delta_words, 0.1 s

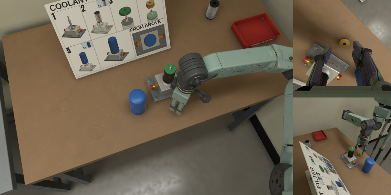R 135 824 333, 0 100 0, -52 0 -85, 54. Base. Camera 883, 1 92 39, 100 -1 0

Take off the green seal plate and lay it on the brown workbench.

R left 6 up 53 away 15 cw 6 open 4 B500500500
